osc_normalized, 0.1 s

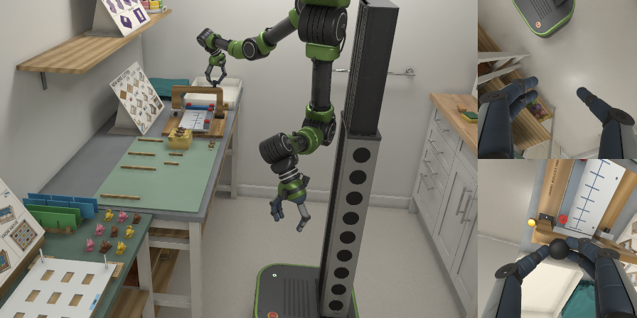R 533 -654 224, 9 3 -100, 90 43 10, 22, tips 0 -19 145, 12 20 147, -12 20 146. L 139 489 166, 0 -6 -100, -78 62 -4, 59, tips 0 39 145, 12 -37 147, -12 -38 146. Base. Camera 201 1615 949, 8 -89 -46, -99 -10 3

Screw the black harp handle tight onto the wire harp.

[0.000, 0.000, 0.000, -0.001, 0.002, -0.125, 0.88, 0.000, -0.033, 0.012, 0.000, 0.024, 0.006, 0.000, 0.022, 0.006, 0.000, 0.000, 0.000, 0.000, 0.000, 0.000, 0.06, 0.000, 0.000, 0.000, 0.000, 0.000, 0.000, 0.000, 0.000, 0.000, 0.000, 0.000, 0.000]
